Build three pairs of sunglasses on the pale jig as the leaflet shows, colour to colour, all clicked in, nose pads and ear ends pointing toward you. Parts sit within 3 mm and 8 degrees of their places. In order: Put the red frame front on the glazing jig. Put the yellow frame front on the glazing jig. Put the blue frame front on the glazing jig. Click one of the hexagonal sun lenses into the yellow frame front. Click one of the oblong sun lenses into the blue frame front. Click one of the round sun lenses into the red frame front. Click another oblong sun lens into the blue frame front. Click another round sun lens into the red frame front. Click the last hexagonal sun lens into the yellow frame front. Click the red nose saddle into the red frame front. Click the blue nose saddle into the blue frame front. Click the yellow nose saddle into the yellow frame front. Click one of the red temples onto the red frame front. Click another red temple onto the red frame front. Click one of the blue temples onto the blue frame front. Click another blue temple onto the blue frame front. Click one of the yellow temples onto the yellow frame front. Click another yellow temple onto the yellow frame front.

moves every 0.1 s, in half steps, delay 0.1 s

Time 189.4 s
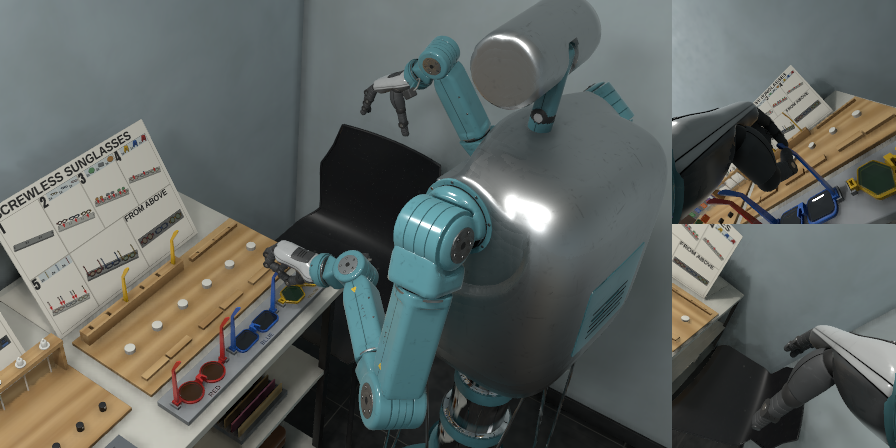C541 R546746616500600500427500568096t515488623i521606624m504606625e609752586 L490790534456586525576551459000t518465606i519447608m506455563e543765439

L500506500
L500508500
L500508500
L500508498
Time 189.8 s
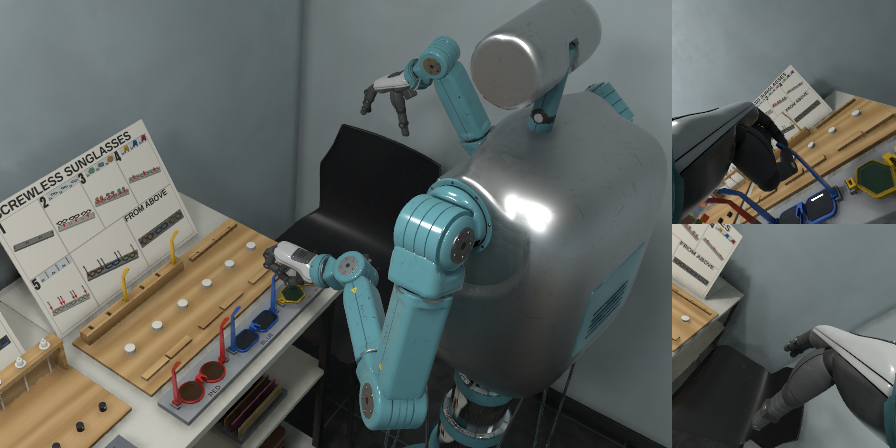C541 R546746616500600500427500568096t515488623i521606624m504606625e609752586 L490791534456586526576551460000t518464606i519446608m506455563e543765439

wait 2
L500506500
Lt500498499
Lt500499500i500501500
L500504500t500501500i500499500
Lt500501500i500499500
Lt500503501i500498500
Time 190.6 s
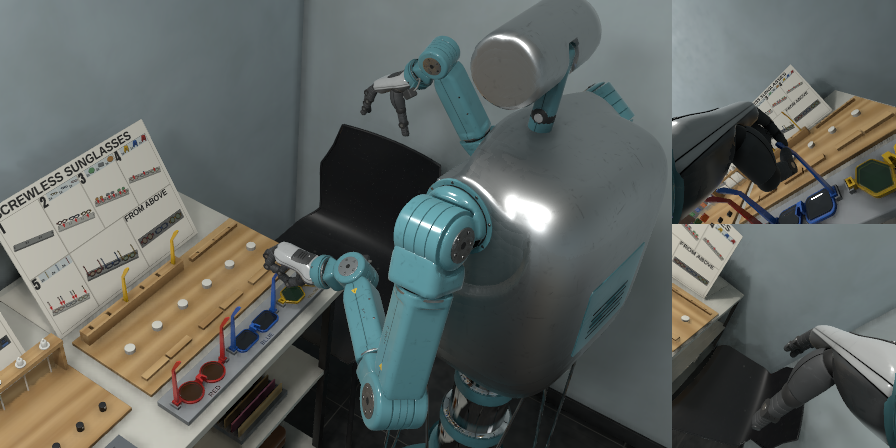C541 R546746616500600500427500568096t515488623i521606624m504606625e609752586 L490791534456586526576551460000t518464605i519445608m506455563e543765439

Lt500503501i500498500
Lt500506501i499493500m500500502
Lt500505501i499492500m500501505
Lt500502500m500500506
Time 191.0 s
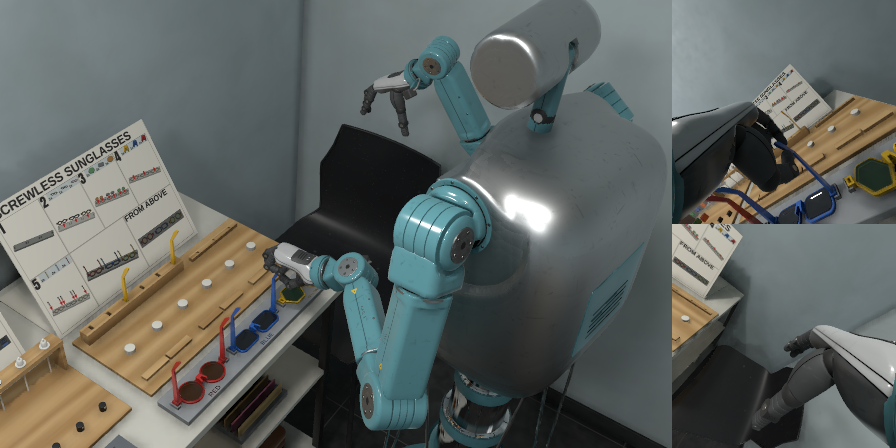C541 R546746616500600500427500568096t515488623i521606624m504606625e609752586 L490791534456586525576551459005t517469606i519442608m506455563e543765439

Lm500500506
L500498500m500500506
L506488498m500501505
L512476493
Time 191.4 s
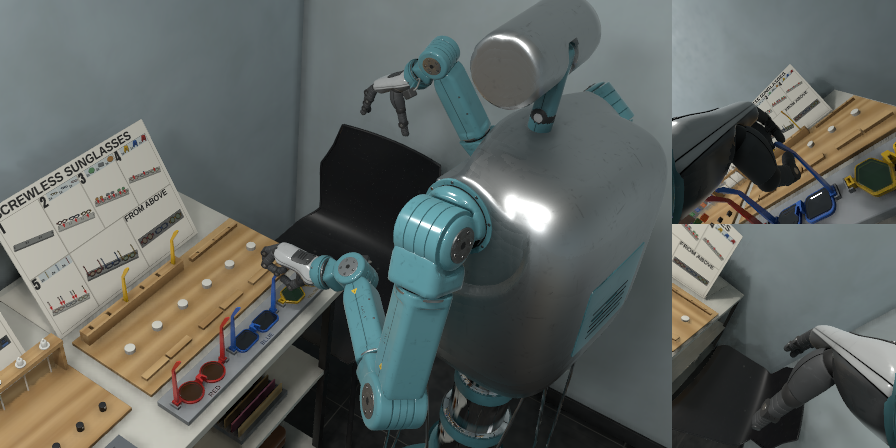C541 R546746616500600500427500568096t515488623i521606624m504606625e609752586 L490791534456586525576551459010t517471606i518436608m506456571e543765439

L519452489e499496488
L517434489
L480440507500502498500
L436460528
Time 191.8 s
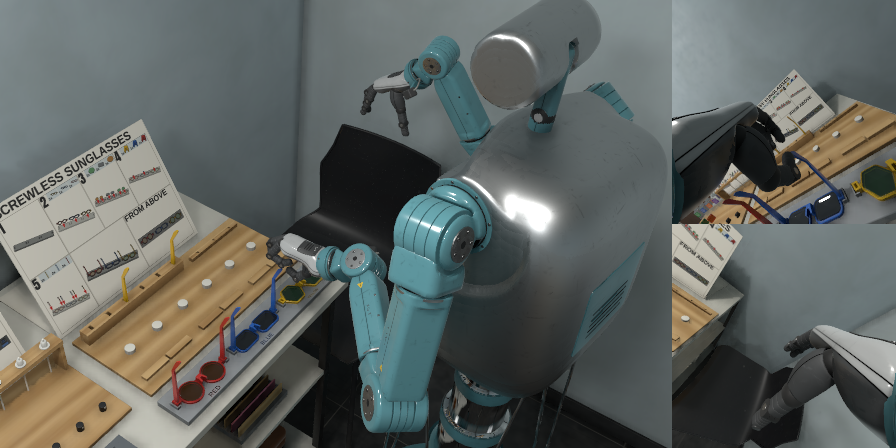C541 R546746616500600500427500568096t515488623i521606624m504606625e609752586 L493782532456586526576551459009t518471606i518436608m506457574e544764438

L408480542498502500500
L403494546500502500500e429494549
L403498546e429488547
L401500546500502500500
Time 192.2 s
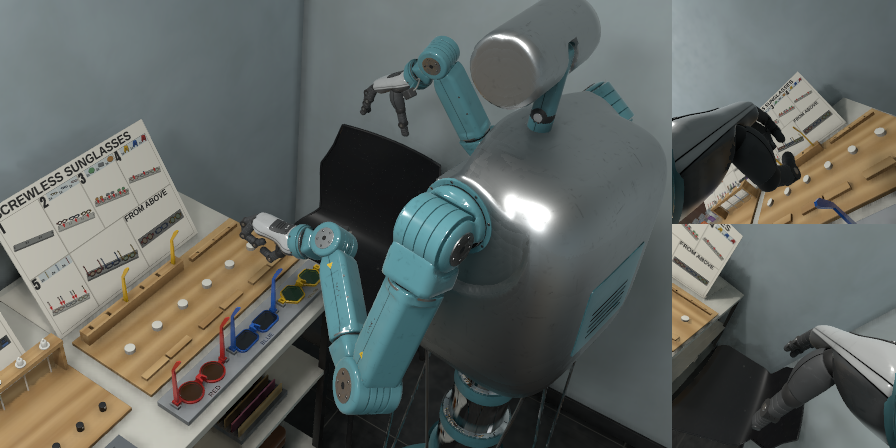C541 R546746616500600500427500569096t515488623i521606624m504606625e609752586 L477777540457587526576550458009t518471606i518436608m506457574e531764447

L401500546
L401500546500502500500
L403500546502502500500
L407504546502504500500
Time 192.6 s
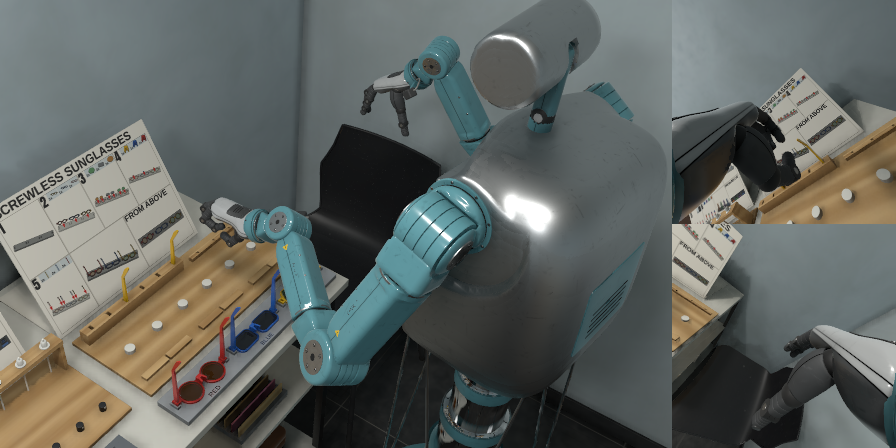C541 R546746616500600500427500568096t515488623i521606624m504606625e609752586 L455777549458587526575550457009t518471606i518436608m506457574e518760458

L422522537
L442538528500502500500
L467544516
L487536509
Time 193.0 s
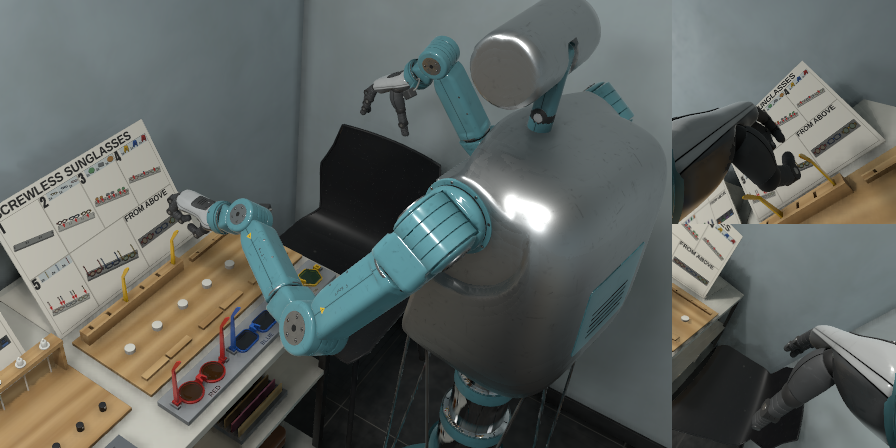C541 R546746616500600500427500568096t515488623i521606624m504606625e609752586 L439781557458587527575549456009t518471606i518436608m506457574e510755468

L496522504
hold
hold
hold
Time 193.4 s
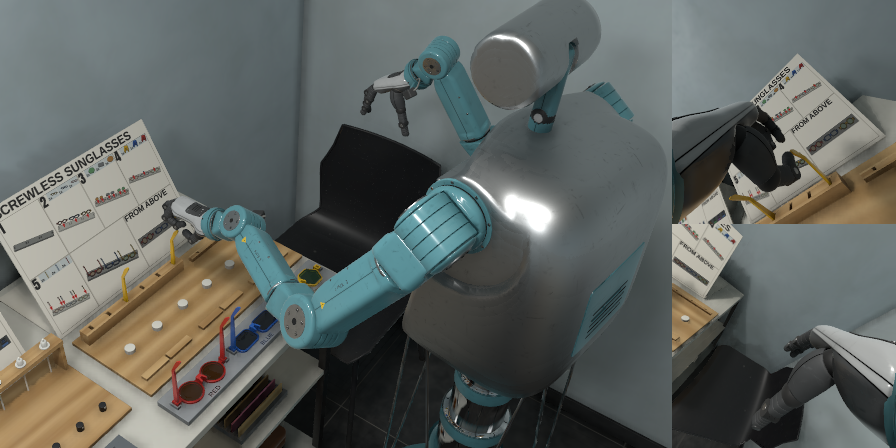C541 R546746616500600500427500568096t515488623i521606624m504606625e609752586 L437785559458587527575549456009t518471606i518436608m506457574e511755471

L494518504
L487532509e495492518
L485532511
L488524507
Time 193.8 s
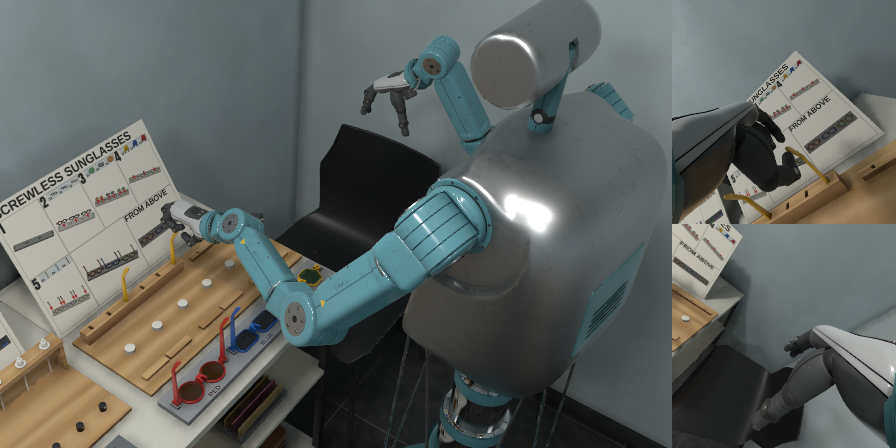C541 R546746616500600500427500568096t515488623i521606624m504606625e609752586 L435789559458587527575549456009t518471606i518436608m506457574e510754473

L496514504
hold
hold
hold
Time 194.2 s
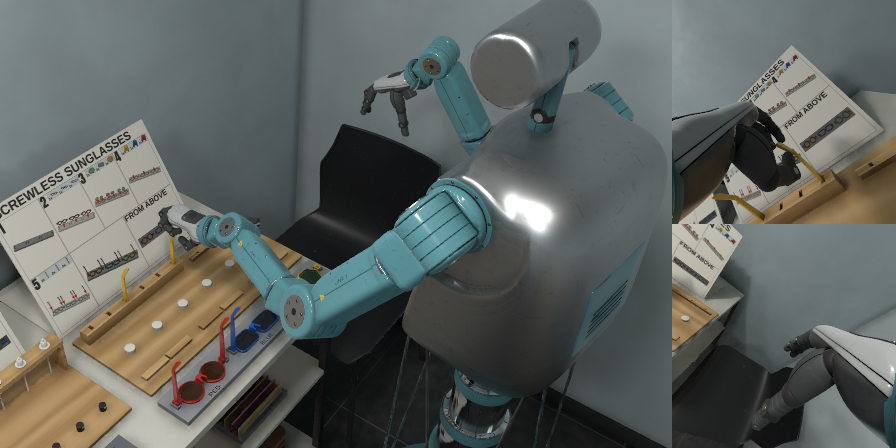C541 R546746616500600500427500568096t515488623i521606624m504606625e609752586 L434792560458587527575550456009t518471606i518436608m506457574e510753475

Lt500495500i500505500
L498500498
Li500505500
L498500500t500498500i501505500
Li501505500
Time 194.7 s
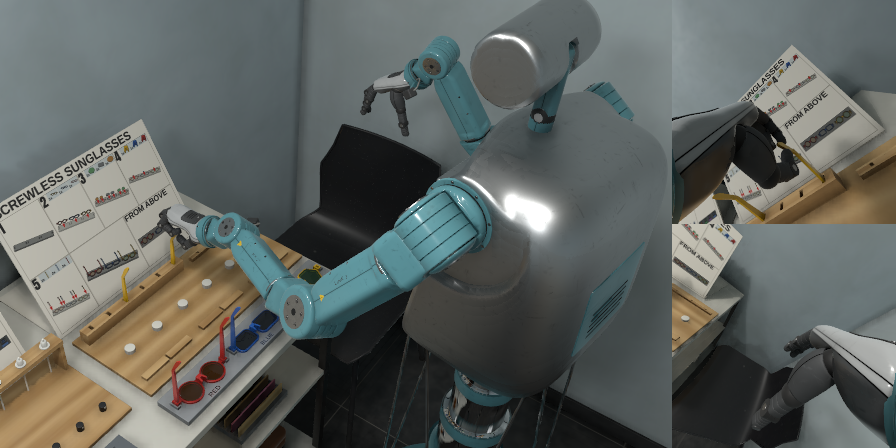C541 R546746616500600500427500568096t515488623i521606624m504606625e609752586 L434792560458587527575550456002t518466606i518441608m506457574e510753475

Lt500498500i501505500
Lt500498500i500505500
Lt500501499i500501499
Lt500499498i500502497m500500499
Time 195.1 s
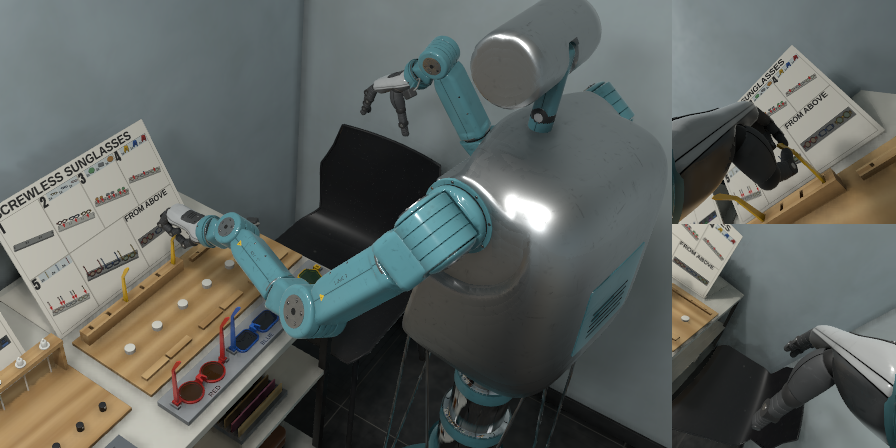C541 R546746616500600500427500568096t515488623i521606624m504606625e609752586 L433792560458587527575550456000t517465607i519445609m506457574e510753475

Lt501497498i501503497m500500497
L500494500
L500482500t501496499i501503499m500500497
L500470498m500500497
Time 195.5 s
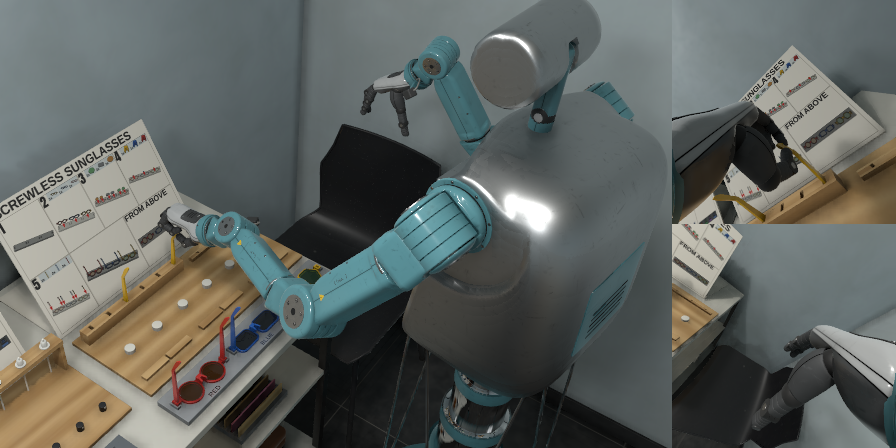C541 R546746616500600500427500568096t515488623i521606624m504606625e609752586 L433791560458587527575549456000t518465606i519446607m506457571e510753475

L502464498i500504499m500500497
L502466500m500500497
L502470500500500498500m500500497
L500478500
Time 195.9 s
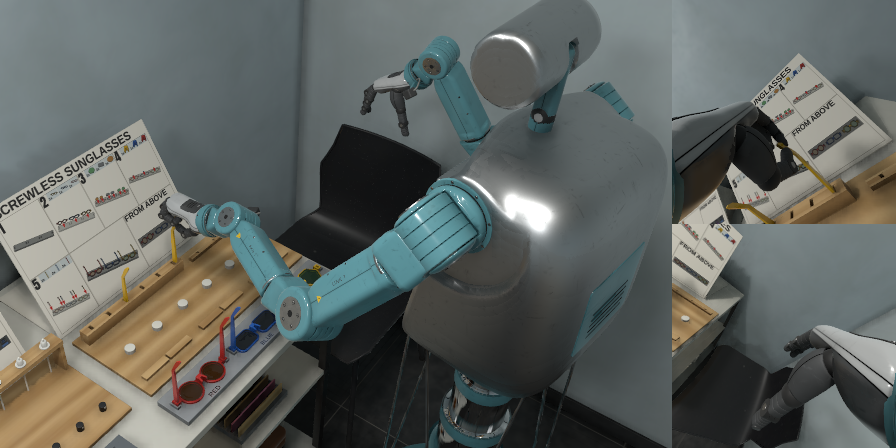C541 R546746616500600500427500568096t515488623i521606624m504606625e609752586 L434784560458587527575549456000t518464606i519446608m506456568e508753473

Lt500496498m500500497
hold
hold
L514490495m500499498
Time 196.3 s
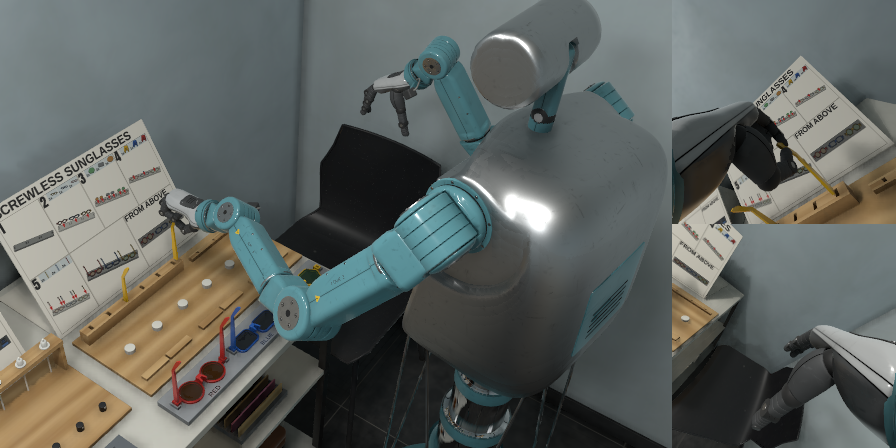C541 R546746616500600500427500568096t515488623i521606624m504606625e609752586 L434782560459587527575549456000t518464606i519446608m506456564e508752473

L533480488
L561484480500500502500
L582494473
L592500470e545532453
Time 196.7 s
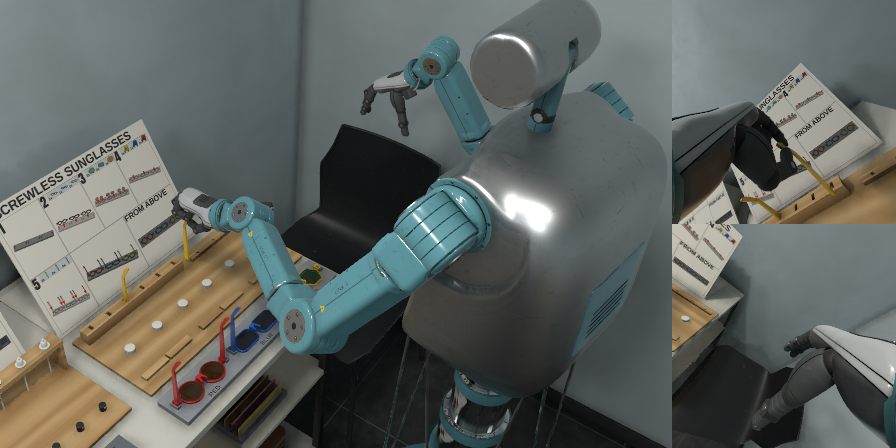C541 R546746616500600500427500568096t515488623i521606624m504606625e609752586 L443779557458587527575550456000t518464606i519446608m506455563e511755468

L594500470500498502500e547528453
L596500468
L596500468
L596502470
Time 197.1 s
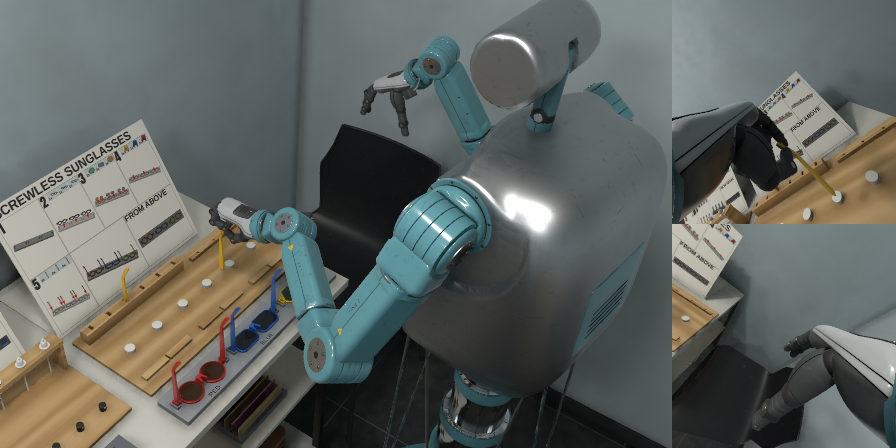C541 R546746616500600500427500568096t515488623i521606624m504606625e609752586 L463779550457586527574551456000t518464606i519446608m506455563e521761458

L596502470500500502500
L596502470
L594506470e558510462
L579522475
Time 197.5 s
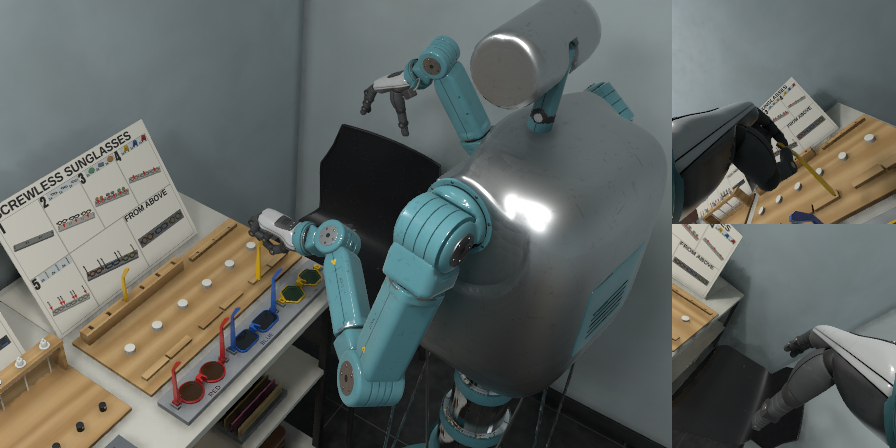C541 R546746616500600500427500568096t515488623i521606624m504606625e609752586 L484779544456586527574551456000t518464606i519446608m506455563e535765450

L559536480
L533540490500500502500
L512534497
L502520500
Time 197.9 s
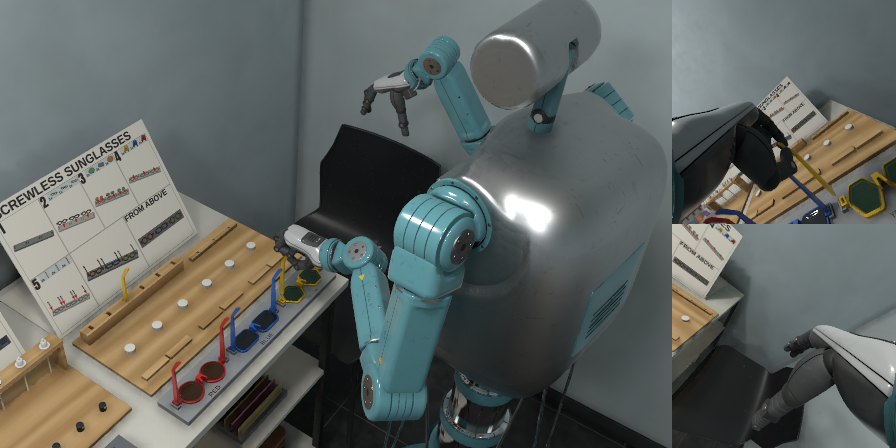C541 R546746616500600500427500568096t515488623i521606624m504606625e609752586 L494786541455585527573552457000t518464606i519446608m506455563e544766444

hold
hold
hold
L498502500500498498500
L498504502502496498500
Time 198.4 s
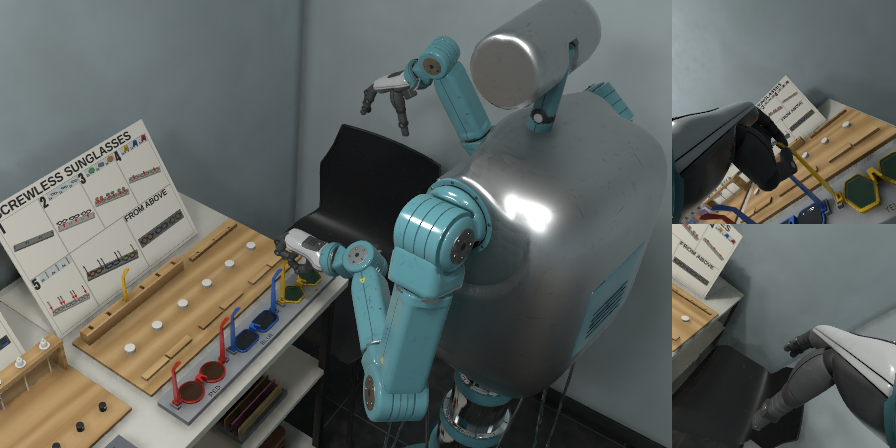C541 R546746616500600500427500568096t515488623i521606624m504606625e609752586 L494787541456585527574552457000t518464606i519446608m506455563e545766444

L500506502502498498500
L500508500
L500508498
L500506500
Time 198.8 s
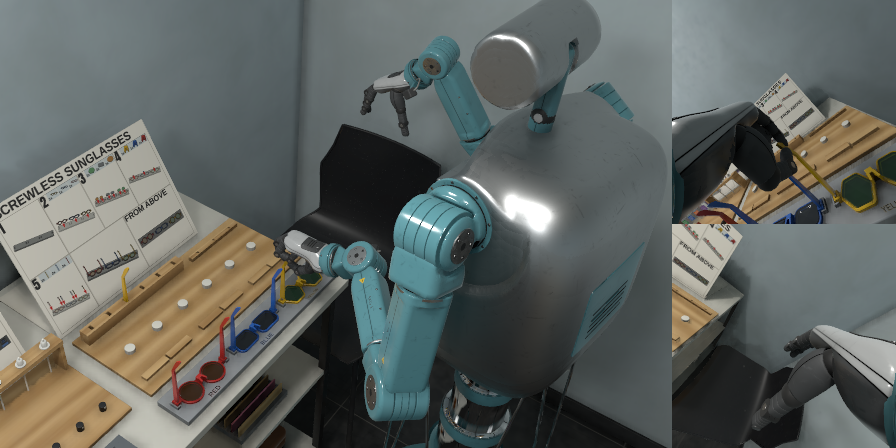C541 R546746616500600500427500568096t515488623i521606624m504606625e609752586 L494789541456586527575551458000t518464606i519446608m506455563e545766445

L500504500
hold
hold
L500502500
hold
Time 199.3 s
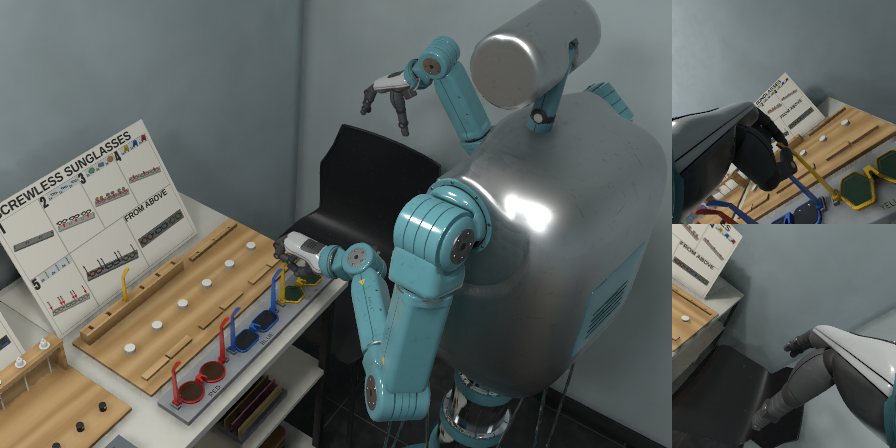C541 R546746616500600500427500568096t515488623i521606624m504606625e609752586 L494790541456586527575551458000t518464606i519446608m506455563e545766445

L500504500
L500506500
L500508500
Lt500497499i501505497
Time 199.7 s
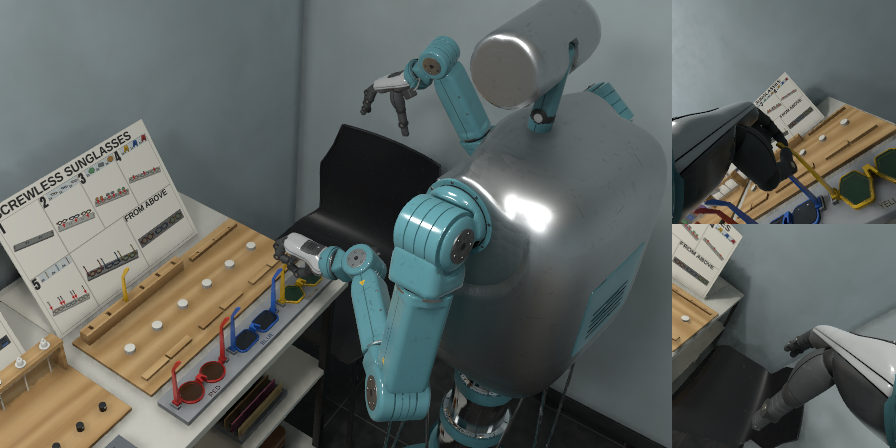C541 R546746616500600500427500568096t515488623i521606624m504606625e609752586 L494790541456586527575552458000t518464606i519446608m506455563e545766445

L500506500
hold
hold
hold
Lt501498499i501503498
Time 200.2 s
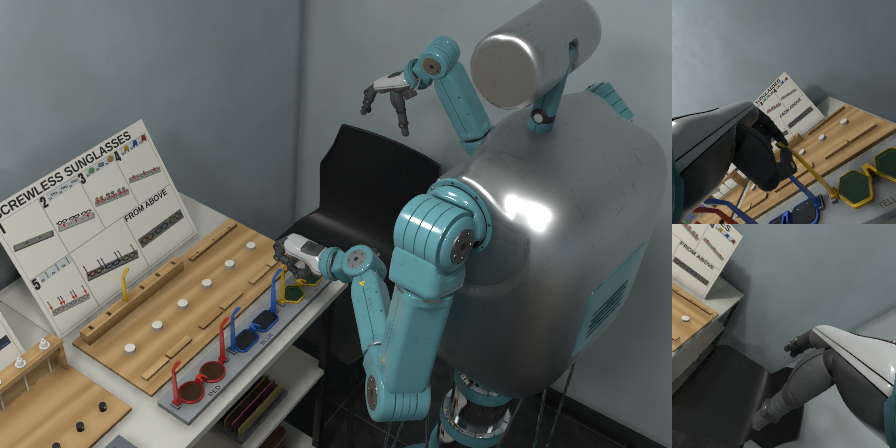C541 R546746616500600500427500568096t515488623i521606624m504606625e609752586 L494791541456586527575551458000t517464605i519446607m506455563e546766445

Lt500499500i500501500
L500502500t500501500i500499500
Lt500502500
Lt500503501i500498500
Lt500503500i500498500
Lt500505501i499493500m500500502
Lt500505501i499492500m500501506
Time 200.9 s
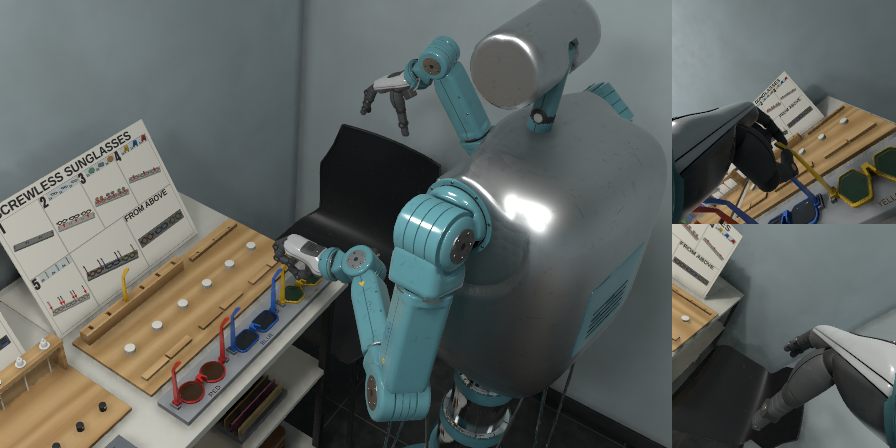C541 R546746616500600500427500568096t515488623i521606624m504606625e609752586 L494791541456586527575551458002t517467606i519444608m506455563e546766445

Lt500502500
Lm500500506
L502498500m500500506
L506488496
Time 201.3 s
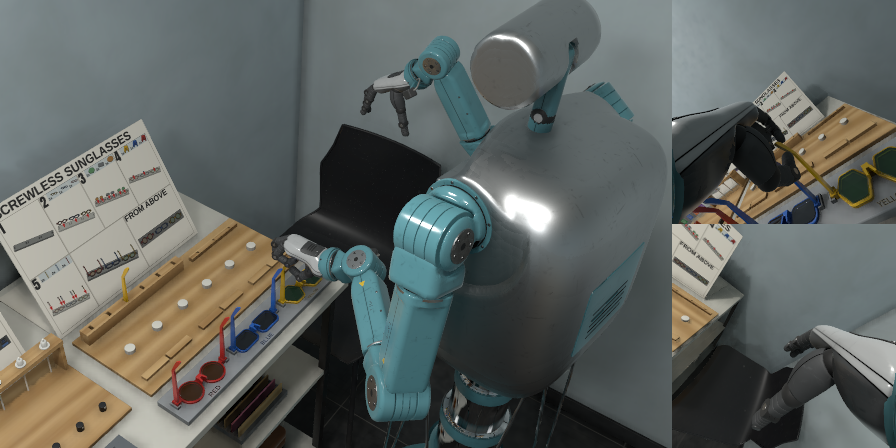C541 R546746616500600500427500568096t515488623i521606624m504606625e609752586 L494791541456586527575551458009t517471606i518436608m506456569e546766445

L512476493
L519456489m500500501e503498490
L517438485e500498492
L481442485e478496495
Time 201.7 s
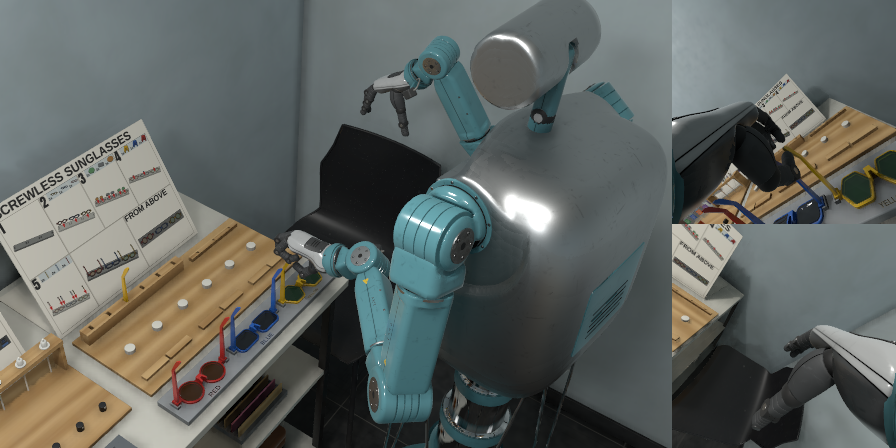C541 R546746616500600500427500568096t515488623i521606624m504606625e609752586 L497786539456586528575551458009t517470606i518435608m506457573e546766443

L437458488
L409478490498502500500
L399492488
L395498487
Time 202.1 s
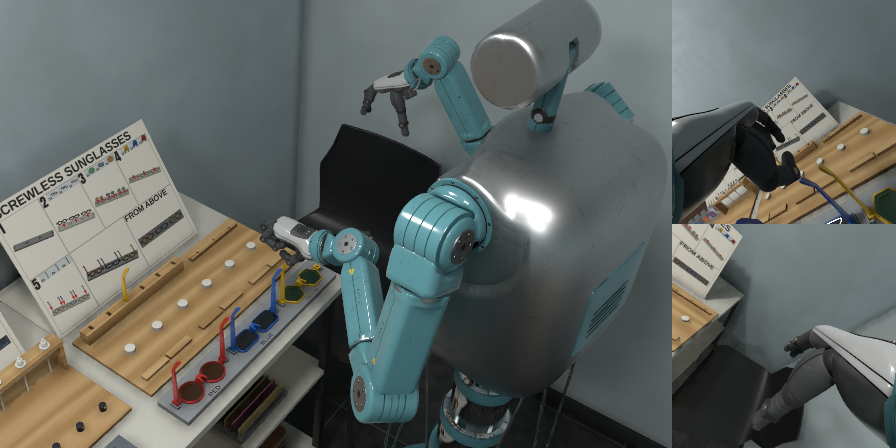C541 R546746616500600500427500568096t515488623i521606624m504606625e609752586 L486776537457586527575551457009t517470606i518435608m506457574e538765442

L395498487e429476490
L395500487500502498500
L395500487
L395498487
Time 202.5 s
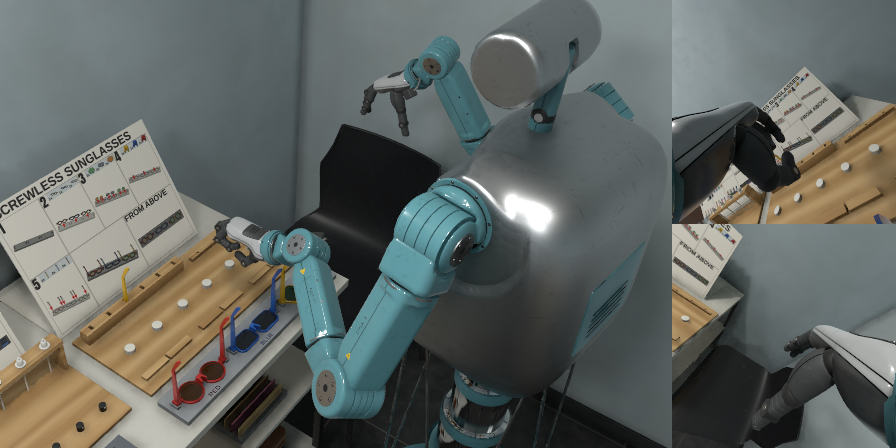C541 R546746616500600500427500568096t515488623i521606624m504606625e609752586 L464776534457586527574550456009t517470606i518435608m506457574e523760440

L395498488
L397500488500502500500
L395500487
L395500487
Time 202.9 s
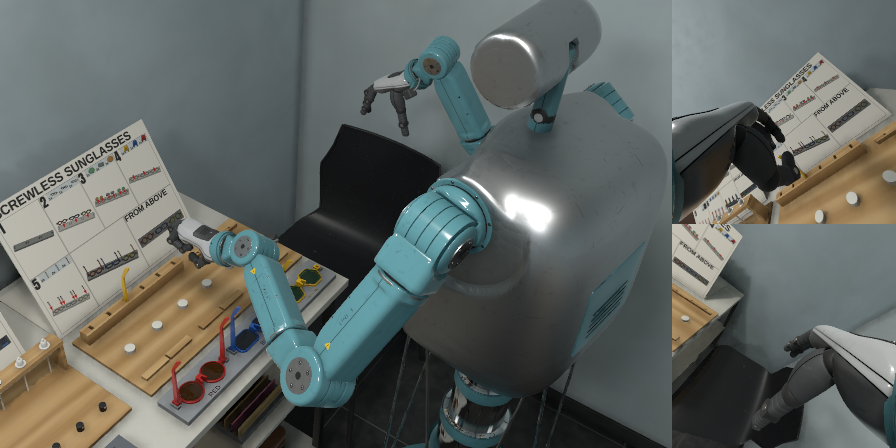C541 R546746616500600500427500568096t515488623i521606624m504606625e609752586 L442776531458587527574550456009t517470606i518435608m506457574e511754441

L401504488500502500500
L421522491
L443540493
L470544500
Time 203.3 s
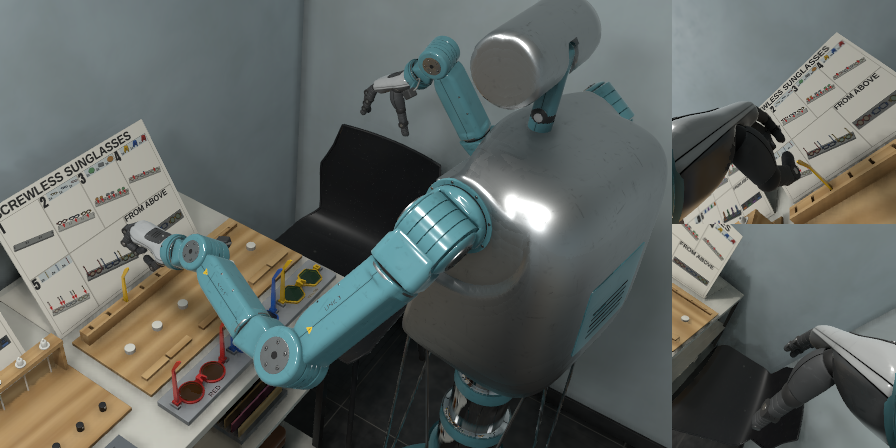C541 R546746616500600500427500568096t515488623i521606624m504606625e609752586 L421778528459587528574550455009t517470606i518435608m506457574e501747445

L488534503
L496520502498500500500
L500508502
hold
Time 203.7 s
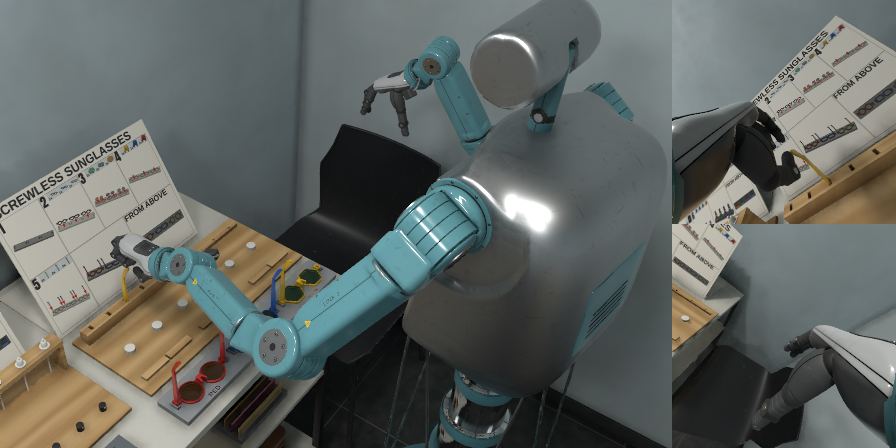C541 R546746616500600500427500568096t515488623i521606624m504606625e609752586 L417785528459587527574549454009t517470606i518435608m506457574e501748449

hold
L492516504
L485532509502498502500
L485532511
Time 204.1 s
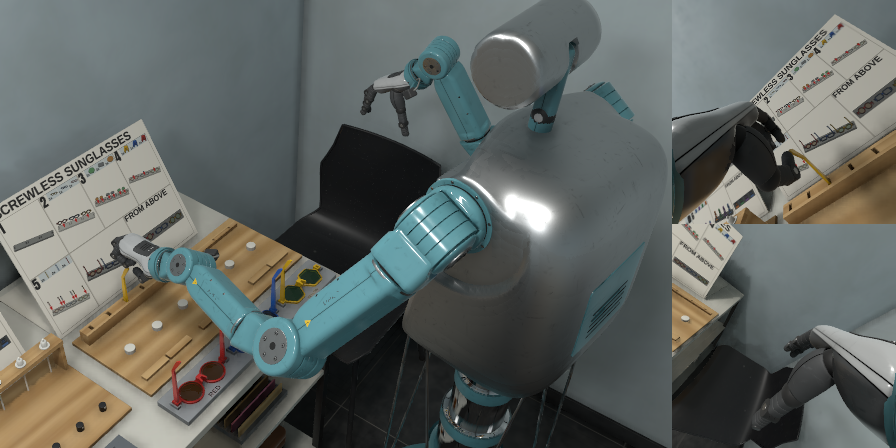C541 R546746616500600500427500568096t515488623i521606624m504606625e609752586 L416787529459587527574549454009t517470606i518435608m506457574e501748450

L491524509
hold
L498504500
hold
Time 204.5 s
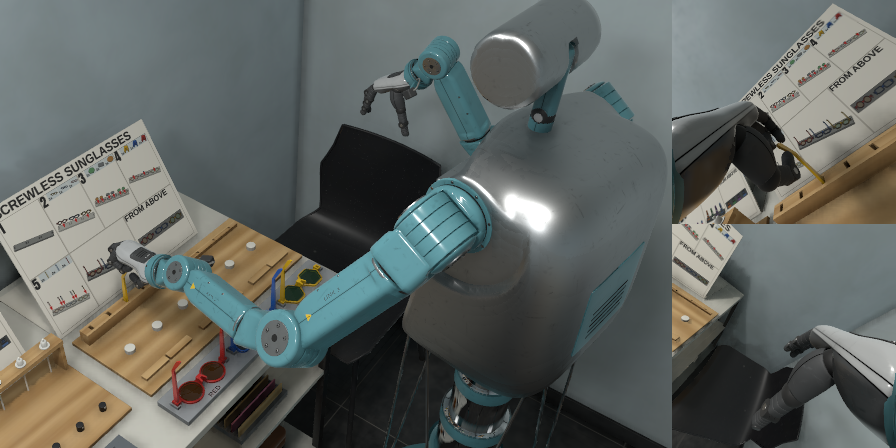C541 R546746616500600500427500568096t515488623i521606624m504606625e609752586 L414792531458586527574550455009t517470606i518435608m506457574e502749455

hold
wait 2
L502500500t500496501i500505500
hold
Lt500496500i500505500
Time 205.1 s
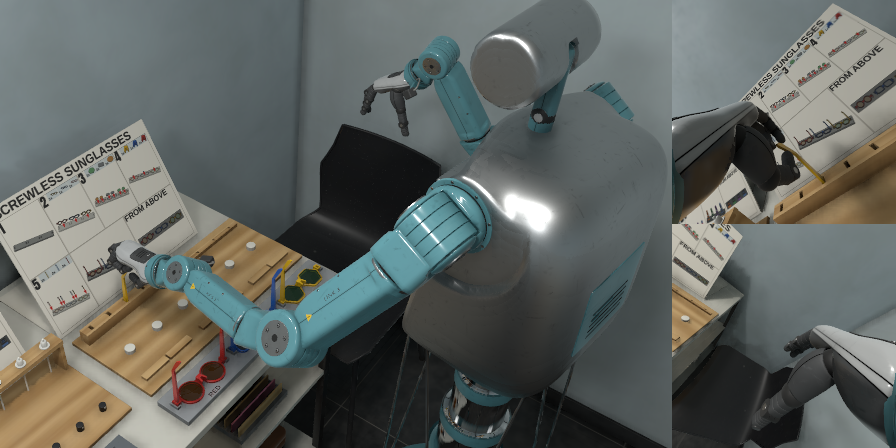C541 R546746616500600500427500568096t515488623i521606624m504606625e609752586 L414792531458586527574550455006t517468606i518438608m506457574e502749455

Li500505500
Lt500498500i500505500
Lt500498500i500505500
Lt501498500i501505500
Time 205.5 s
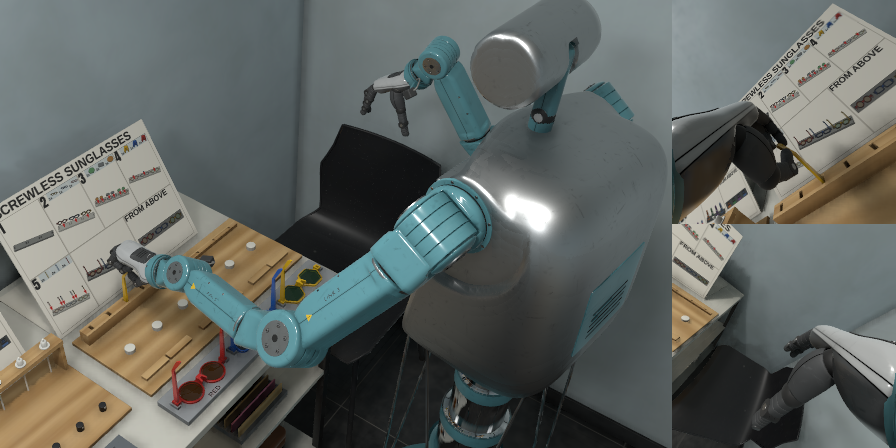C541 R546746616500600500427500568096t515488623i521606624m504606625e609752586 L414792531458586527574550455000t517465606i518444608m507457574e502749455

Lt500501499i500501499
Lt501499499i501502498m500500499
Lt501497498i501503497m500500497
L500494500
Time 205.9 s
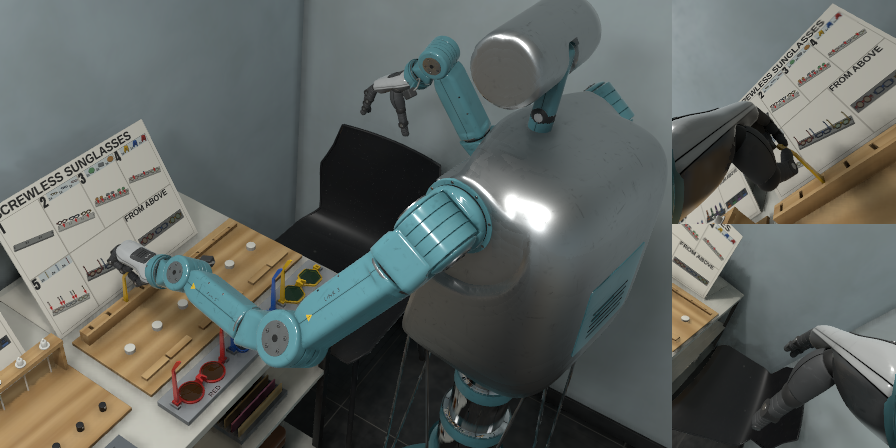C541 R546746616500600500427500568096t515488623i521606624m504606625e609752586 L414792531458586527574550455000t518465606i519445608m507457573e502749455

L502482500t500496498i500504498m500500497
L502470500m500500497
L502464500m500500497e485486479
L500466498m500500497e485484481
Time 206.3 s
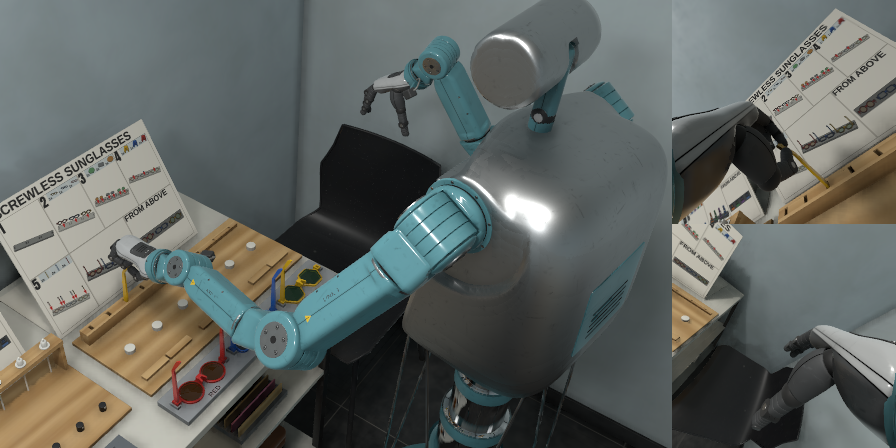C541 R546746616500600500427500568096t515488623i521606624m504606625e609752586 L414787531458586527574550455000t518464606i519446607m507456569e501749454

L500470498m500500497
L502478500
Lm500500497
hold
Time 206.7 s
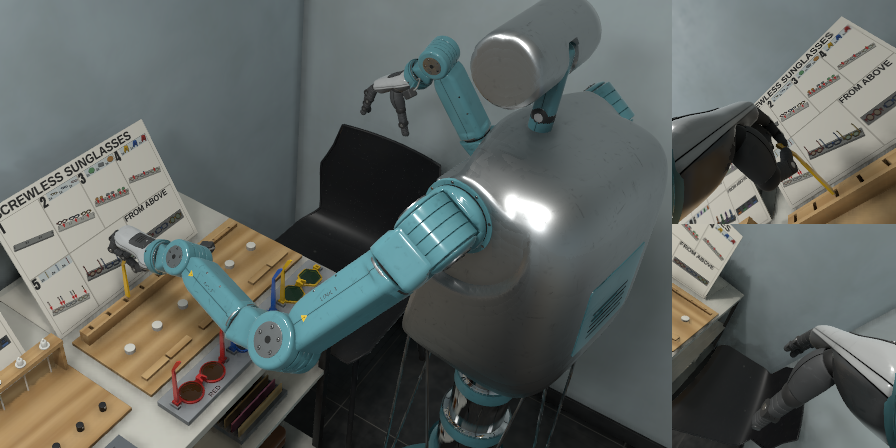C541 R546746616500600500427500568096t515488623i521606624m504606625e609752586 L415782530458586527574550455000t518464606i519446607m507456566e499746451

hold
L519500509t500497499m500499498
L543500517
L570502526
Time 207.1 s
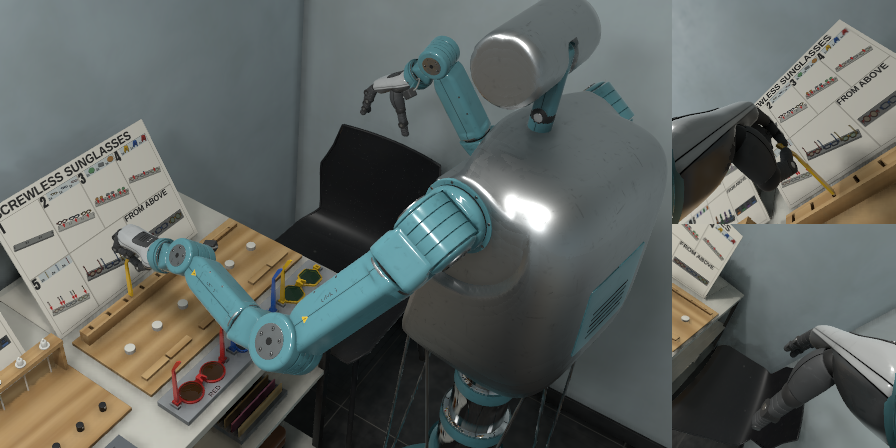C541 R546746616500600500427500568096t515488623i521606624m504606625e609752586 L417782532458586527574550455000t518464606i519446607m507456563e500747450

L586502533
L594502536
L597502538
L599504538e549532511
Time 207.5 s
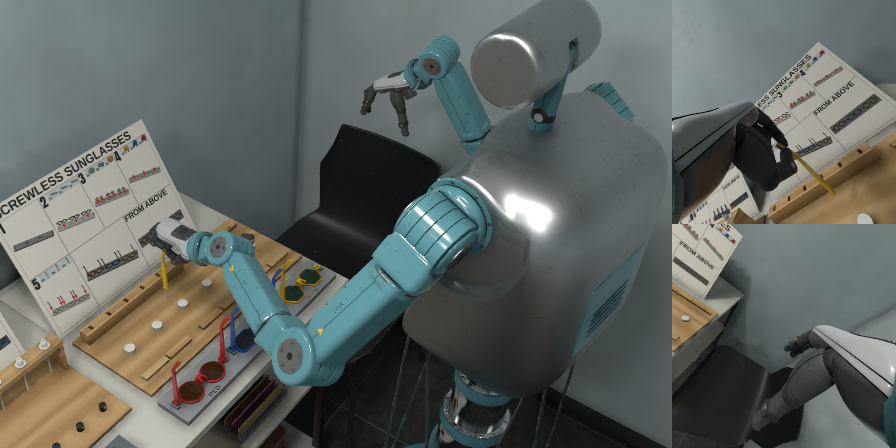C541 R546746616500600500427500568096t515488623i521606624m504606625e609752586 L436782538458586527574550455000t518464606i519446607m507455562e509754450

L599504538
L597502538
L599502540
L597502538
